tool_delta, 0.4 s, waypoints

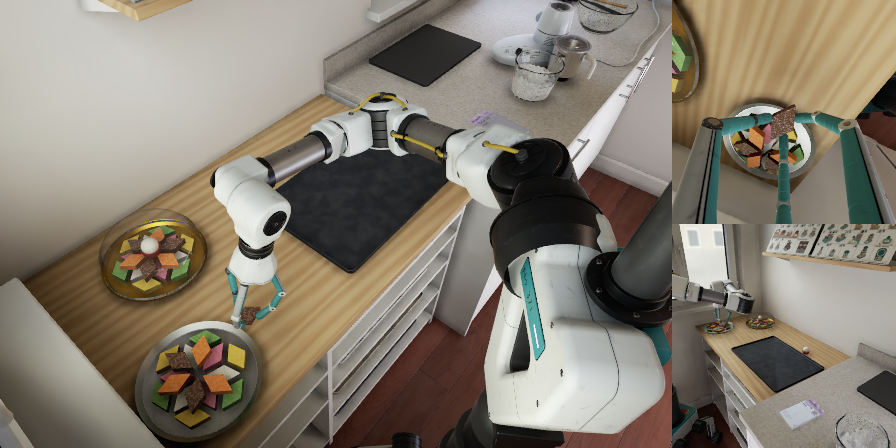R -178 826 495, -20 98 -8, 67 8 -74, 33, tips 0 -26 199, 20 12 199, -17 9 199. Base. Camera 915, 0 74 67, 100 0 0

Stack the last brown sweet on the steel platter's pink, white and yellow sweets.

R424520531503496509485t500508498i493493498m502497499 B500500500
